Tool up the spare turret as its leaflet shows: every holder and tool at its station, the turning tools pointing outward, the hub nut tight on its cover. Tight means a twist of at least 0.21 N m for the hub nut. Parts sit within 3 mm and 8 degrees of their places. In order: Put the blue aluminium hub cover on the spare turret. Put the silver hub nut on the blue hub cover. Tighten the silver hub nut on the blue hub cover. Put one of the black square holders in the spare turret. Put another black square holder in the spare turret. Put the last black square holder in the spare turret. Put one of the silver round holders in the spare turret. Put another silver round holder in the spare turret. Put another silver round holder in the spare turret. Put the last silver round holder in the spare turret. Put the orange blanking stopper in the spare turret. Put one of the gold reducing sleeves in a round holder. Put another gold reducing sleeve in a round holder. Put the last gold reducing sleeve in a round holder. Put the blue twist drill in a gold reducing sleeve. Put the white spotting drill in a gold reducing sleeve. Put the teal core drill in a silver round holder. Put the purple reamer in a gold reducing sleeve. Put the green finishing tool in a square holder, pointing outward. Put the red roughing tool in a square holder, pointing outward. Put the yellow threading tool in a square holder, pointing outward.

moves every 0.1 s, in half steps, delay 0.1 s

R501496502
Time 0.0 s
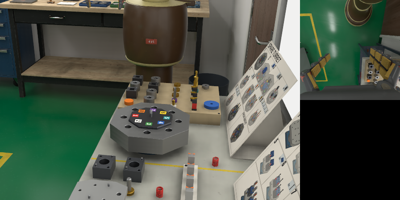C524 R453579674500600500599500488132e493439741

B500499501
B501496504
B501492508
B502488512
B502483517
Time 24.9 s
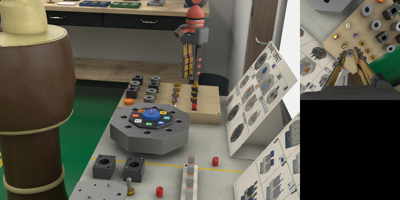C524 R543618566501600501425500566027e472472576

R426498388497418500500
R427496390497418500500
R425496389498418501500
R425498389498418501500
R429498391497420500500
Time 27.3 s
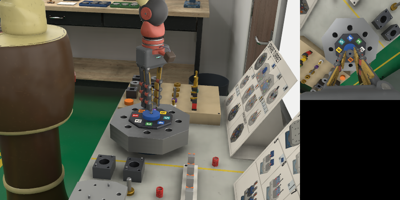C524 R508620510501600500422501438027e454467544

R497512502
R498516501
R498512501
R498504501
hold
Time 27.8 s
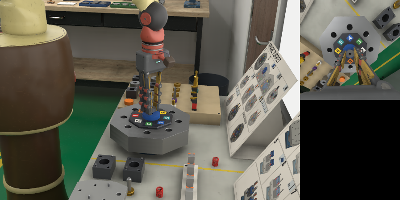C524 R507624510501600500422500438027e456469543

hold
R501500502500524500500
R501500502502554499500
R500500503502584499500
R498500501500606500500
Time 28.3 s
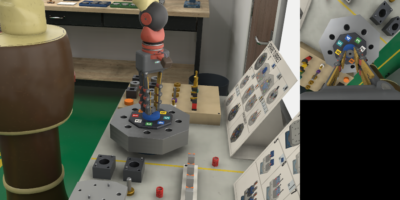C524 R507624510500600500412500453027e456469543

R498500501500618500500
R498500501500622500500
R498500501500622500500
R498500501500620500500
R497500502500620500500
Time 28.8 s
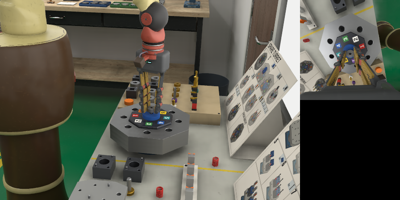C524 R508624510500600500416500554027e456470543

R497500502500622500500
R498500504500622500500
R498500504500622500500
R498500504500622500500
R498500504502620499500
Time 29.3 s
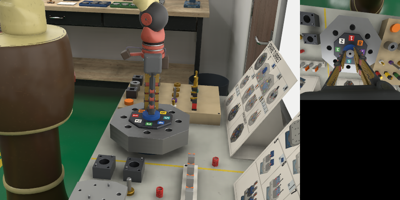C524 R508624510500600500522500598027e456470543

R498500504502620499500
R498500504500622500500
R498500504500622500500
R498500504500622500500
R500500503500622500500
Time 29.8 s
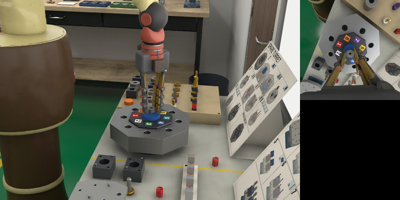C524 R507624510500600500597500524027e456470543

R500500503500620500500
R500500503500620500500
R500500503500622500500
R500500503500622500500
R501500502499616498500
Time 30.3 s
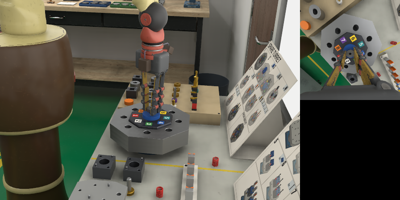C524 R507624510500600500572500431027e456470543

R501500502499596498500
R501500502502570499500
R501500502502540499500
hold
R500500500499502498500
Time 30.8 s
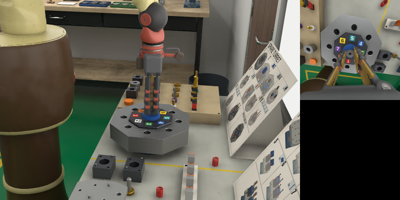C524 R507624510500600500505500400027e456470543

hold
hold
R500500500499500498511
hold
hold
hold
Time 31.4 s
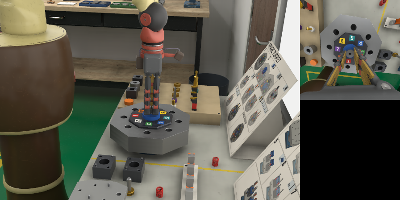C524 R507624510501600500504500400028e456470543

R495496503
hold
R495494503500496500500
R497496502500478500500
R498496501500454500500
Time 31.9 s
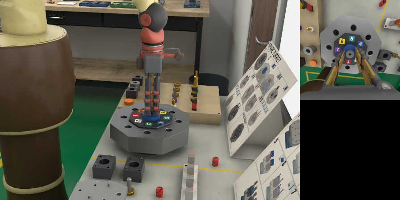C524 R507624510501600500506500400038e456470543

R498498501500424500500
R498496501500400500500
R496496501500390500500
R496496501500390500500
R497496502500390500500
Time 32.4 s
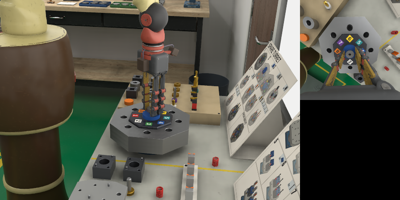C524 R508624510501600500571500429038e456470543

R498496501499390498500
R498496501499390498500
R498496501500388500500
R498496501500388500500
R498496501500390500500
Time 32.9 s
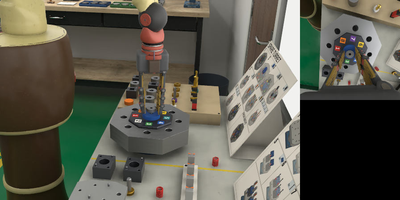C524 R508624510501600500597499524038e455470543

R496496501500390500500
R496496501500390500500
R498496501499390498500
R498496501499388498500
R498496501500388500500
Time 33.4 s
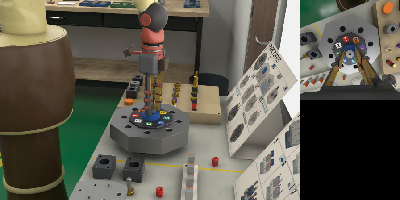C524 R507624510501600500530500595038e455470543

R498496501500390500500
R498496501499390498500
R497496502499390498500
R497496502499388498500
R498496501500388500500
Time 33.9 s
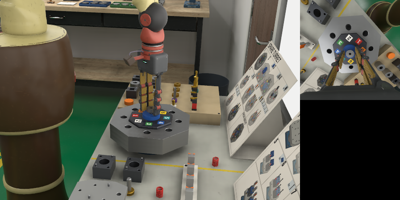C524 R507624510501600500433500574038e455470543

R498496501500390500500
R498496501499390498500
R498496501499390498500
R496496501499392498500
R497496502500412500500
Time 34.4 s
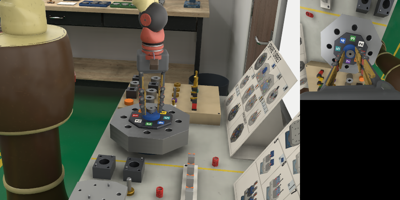C524 R508624510501600500402501481038e455470543

R497496502500436500481
R498498501500466500500
hold
hold
R498496501499504498500
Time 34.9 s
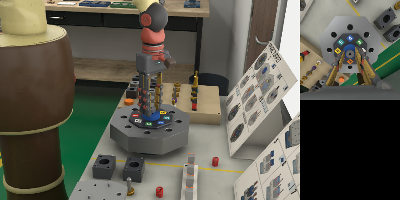C524 R508624510501600500423501436035e455470543

R497496502499524498500
R497496502500552500500
R497496502501584502500
R497496502500606500500
R497496502500616500500
